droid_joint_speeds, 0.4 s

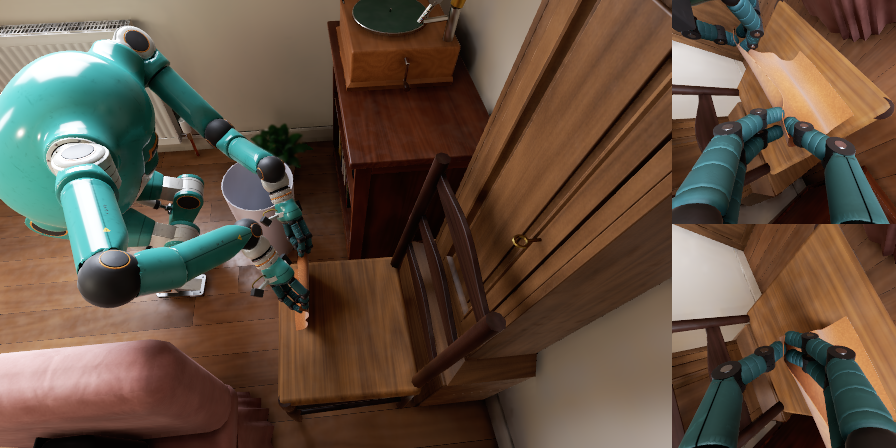R joints 124 97 -114 121 38 -70 -75, 555 -464 610, 47 -49 -73, -66 35 -67, 0, tips 0 -6 143, 12 8 146, -12 9 146. L joints 89 -7 -29 67 29 -65 5, 561 -303 604, 27 -68 -68, -52 49 -69, 0, tips 0 7 145, 12 -8 146, -12 -7 146. Torso joints 194. Camera 601 -812 1502, 6 55 -84, 100 -10 0

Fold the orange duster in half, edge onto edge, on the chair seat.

[-0.20, -0.31, 0.03, -0.37, -0.19, 0.16, 0.26, 1.00, 0.000, 0.000, 0.000, 0.000, 0.000, 0.000, 0.000, 0.000, 0.000, 0.13, 0.00, 0.05, -0.55, 0.14, 0.46, -0.37, 1.00, 0.000, 0.000, 0.000, 0.000, 0.000, 0.000, 0.000, 0.000, 0.000, 0.000]
